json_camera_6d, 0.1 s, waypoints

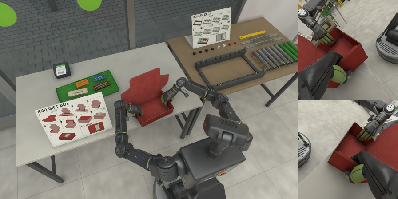R 145 33 1530, -1 55 83, -88 38 -27, 4, tips 16 39 122, 21 57 124, 4 59 124, -12 60 121, -27 60 109. L -91 131 1462, -2 56 83, -95 24 -18, 3, tips 17 -41 121, 21 -60 125, 3 -57 125, -13 -54 122, -27 -54 108. Base. Camera 1319, 2 -55 -83
{"right": {"position": [0.145, 0.033, 1.530], "rotation": [0.468, 0.740, -0.482, -0.883, 0.384, -0.269], "gripper": 0.004, "thumb": [0.016, 0.039, 0.122], "index": [0.021, 0.057, 0.124], "middle": [0.004, 0.059, 0.124], "ring": [-0.012, 0.060, 0.121], "little": [-0.027, 0.060, 0.109]}, "left": {"position": [-0.091, 0.131, 1.462], "rotation": [0.299, 0.797, -0.525, -0.954, 0.237, -0.183], "gripper": 0.003, "thumb": [0.017, -0.041, 0.121], "index": [0.021, -0.060, 0.125], "middle": [0.003, -0.057, 0.125], "ring": [-0.013, -0.054, 0.122], "little": [-0.027, -0.054, 0.108]}, "base": [0.000, 0.000, 0.000]}

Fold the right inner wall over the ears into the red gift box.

{"right": {"position": [0.143, 0.034, 1.529], "rotation": [0.469, 0.737, -0.486, -0.883, 0.384, -0.270], "gripper": 0.001, "thumb": [0.019, 0.068, 0.107], "index": [0.020, 0.041, 0.117], "middle": [0.004, 0.053, 0.121], "ring": [-0.013, 0.057, 0.120], "little": [-0.028, 0.060, 0.108]}, "left": {"position": [-0.089, 0.128, 1.459], "rotation": [0.298, 0.796, -0.526, -0.954, 0.238, -0.180], "gripper": 0.000, "thumb": [0.017, -0.071, 0.104], "index": [0.020, -0.042, 0.118], "middle": [0.005, -0.044, 0.118], "ring": [-0.013, -0.053, 0.122], "little": [-0.027, -0.054, 0.108]}, "base": [0.000, 0.000, 0.000]}
